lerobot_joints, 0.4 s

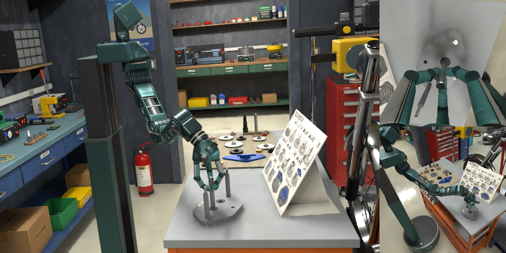R joints 60 53 65 25 -76 147, 441 -515 102, 10 -8 -99, -91 40 -13, 9, tips 0 -14 151, 11 7 151, -11 6 151. Torso joints 658. Base. Camera 605 -1796 633, -16 96 -24, 99 15 -9
{"j1.pos": 59.8, "j2.pos": 52.6, "j3.pos": 64.5, "j4.pos": 25.0, "j5.pos": -76.5, "j6.pos": 146.9, "grip.pos": 6, "thumb_x.pos": 0.0, "thumb_y.pos": -13.6, "thumb_z.pos": 151.0, "index_x.pos": 11.5, "index_y.pos": 6.6, "index_z.pos": 151.0, "middle_x.pos": -10.6, "middle_y.pos": 6.1, "middle_z.pos": 150.8, "t1.pos": 658.3, "forward.pos": 0.0, "left.pos": 0.0, "turn_left.pos": 0.0}

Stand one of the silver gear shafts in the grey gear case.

{"j1.pos": 59.8, "j2.pos": 51.8, "j3.pos": 64.2, "j4.pos": 25.2, "j5.pos": -75.4, "j6.pos": 146.3, "grip.pos": 6, "thumb_x.pos": 1.0, "thumb_y.pos": 7.4, "thumb_z.pos": 138.1, "index_x.pos": -11.5, "index_y.pos": -12.9, "index_z.pos": 131.0, "middle_x.pos": 9.4, "middle_y.pos": -9.9, "middle_z.pos": 134.8, "t1.pos": 658.4, "forward.pos": 0.0, "left.pos": 0.0, "turn_left.pos": 0.0}
